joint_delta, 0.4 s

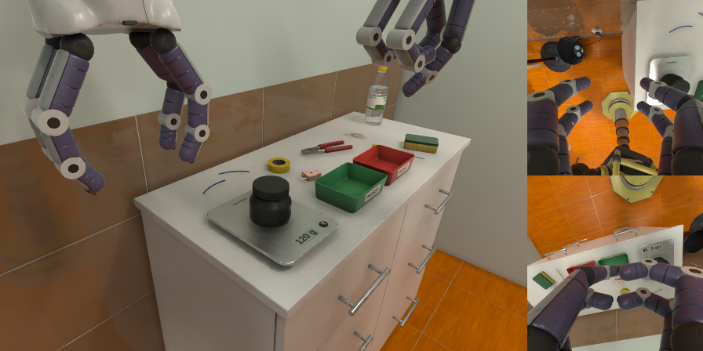R joints 122 6 -77 64 111 -115 -44, 675 -1 1099, 0 0 -100, -35 94 0, 0, tips 0 0 235, 29 18 173, -29 17 173, -29 -18 173. L joints -33 127 64 98 -57 104 -18, 601 461 1031, 0 -1 -100, 50 -87 1, 104, tips 30 65 235, 29 -65 235, -29 -65 235, -29 65 234. Torso joints 353. Camera 155 383 1217, 86 -20 -46, -22 -98 2

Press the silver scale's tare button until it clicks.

R515496459509532534465500t500500500i500500500m500500500r500500499 L501502500500499502501501t500501500i500500500m500500500r500501500
